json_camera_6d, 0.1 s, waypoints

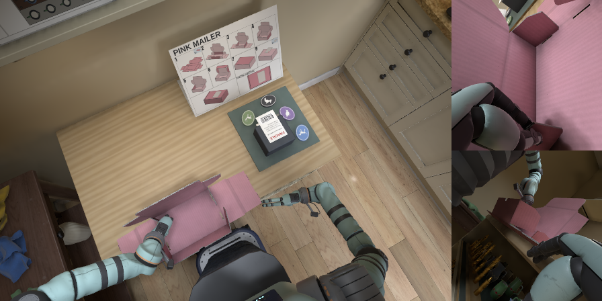R 185 214 1107, -70 27 66, -70 -11 -70, 81, tips 13 -11 103, 17 89 104, 4 90 105. L -214 262 989, -20 17 97, -39 89 -24, 0, tips 12 -33 104, 14 -41 105, 5 -38 53. Base. Camera 1940, 0 -27 -96
{"right": {"position": [0.185, 0.214, 1.107], "rotation": [0.123, 0.956, -0.267, -0.702, -0.106, -0.704], "gripper": 0.081, "thumb": [0.013, -0.011, 0.103], "index": [0.017, 0.089, 0.104], "middle": [0.004, 0.090, 0.105]}, "left": {"position": [-0.214, 0.262, 0.989], "rotation": [0.897, 0.428, 0.109, -0.395, 0.887, -0.238], "gripper": 0.000, "thumb": [0.012, -0.033, 0.104], "index": [0.014, -0.041, 0.105], "middle": [0.005, -0.038, 0.053]}, "base": [0.000, 0.000, 0.000]}

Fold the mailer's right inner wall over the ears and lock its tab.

{"right": {"position": [0.168, 0.219, 1.118], "rotation": [0.128, 0.955, -0.267, -0.711, -0.099, -0.696], "gripper": 0.081, "thumb": [0.012, -0.011, 0.103], "index": [0.017, 0.089, 0.104], "middle": [0.003, 0.090, 0.105]}, "left": {"position": [-0.215, 0.265, 0.996], "rotation": [0.891, 0.442, 0.100, -0.408, 0.879, -0.248], "gripper": 0.000, "thumb": [0.020, -0.070, 0.080], "index": [0.023, -0.007, 0.077], "middle": [0.005, -0.038, 0.053]}, "base": [0.000, 0.001, 0.000]}
